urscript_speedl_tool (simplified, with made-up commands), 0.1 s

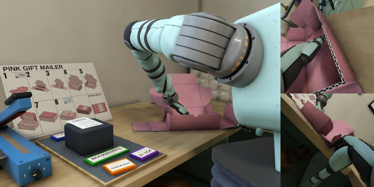R 432 338 925, -44 82 37, -62 -57 53, 60, tips 13 -10 103, 13 87 105, 5 37 62. L 167 314 963, -13 99 -4, -93 -14 -34, 25, tips 47 -87 62, 23 -120 81, 3 -129 86. Base. Camera 1118, 0 17 98, 100 -1 0

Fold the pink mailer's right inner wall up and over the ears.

right: speedl(in_tool([0.002, 0.028, -0.017, 0.00, 0.00, 0.00]), a=5)
right: rq_move(64)
right: set_thumb([0.000, 0.000, 0.000])
right: set_index([0.000, 0.000, 0.000])
right: set_middle([0.000, 0.000, 0.000])
left: speedl(in_tool([0.000, 0.000, 0.000, 0.00, 0.00, 0.00]), a=5)
left: rq_move(224)
left: set_thumb([0.000, 0.000, 0.000])
left: set_index([0.000, 0.000, 0.000])
left: set_middle([0.000, 0.000, 0.000])
set_base([0.000, 0.000, 0.00])
